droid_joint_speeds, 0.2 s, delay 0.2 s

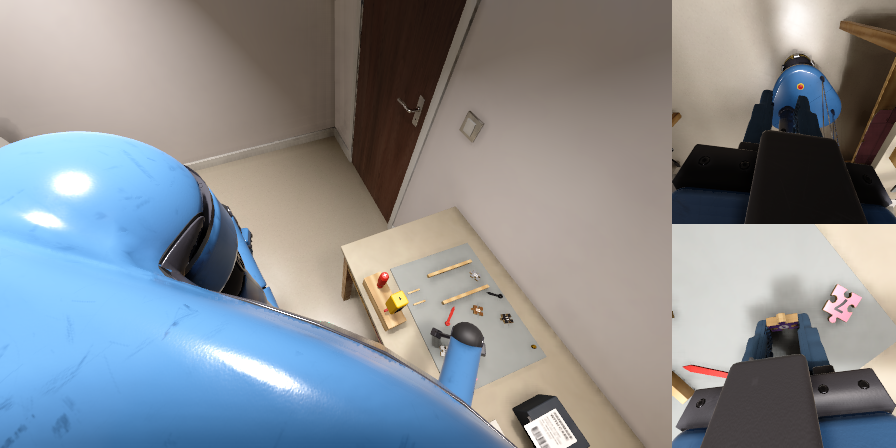R joints 1 -14 94 -24 -73 78, 359 -311 43, 11 -40 -91, -96 -29 1, 32. L joints 61 -8 122 0 -113 -22, 219 471 205, 0 0 -100, 64 -77 0, 26. Torso joints 837. Base. Camera 89 35 948, 45 27 -85, 52 -86 0

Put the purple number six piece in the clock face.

[0.49, 0.17, -0.04, 0.67, -0.33, -0.66, 0.70, 0.00, 0.00, 0.00, 0.00, 0.00, 0.00, 0.72, 0.000, 0.000, 0.000, 0.00]
